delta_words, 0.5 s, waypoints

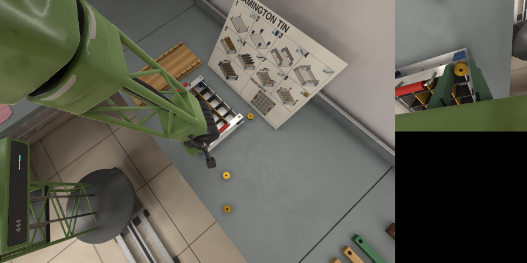R -31 641 146, 0 100 0, -80 0 -60, 31. Base. Camera 1556, -7 95 31, 100 7 0

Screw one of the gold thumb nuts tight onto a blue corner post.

R up 1 ccw 39 B500500500
